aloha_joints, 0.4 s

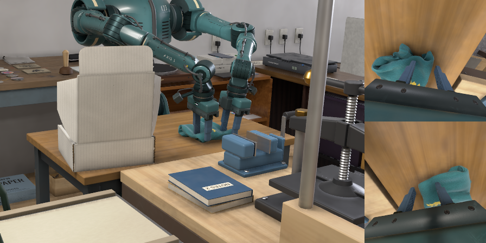R joints 93 8 -120 54 120 -69 -50, 559 -58 32, -11 11 -99, -99 2 11, 50. L joints 84 9 -101 52 101 -77 -50, 562 49 28, -10 -9 -99, 99 -3 -10, 49. Torso joints 419. Base. Camera 1969 -1110 561, -79 55 -27, 56 83 4
[1.464, 0.150, -1.767, 0.907, 1.759, -1.349, -0.865, 0.44, 1.618, 0.136, -2.095, 0.949, 2.094, -1.199, -0.870, 0.46, 0.419, 0.000, 0.000, 0.000]

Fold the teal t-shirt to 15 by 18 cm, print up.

[1.446, 0.138, -1.767, 0.880, 1.752, -1.341, -0.888, 0.44, 1.602, 0.135, -2.096, 0.948, 2.081, -1.181, -0.863, 0.46, 0.419, 0.000, 0.000, 0.000]
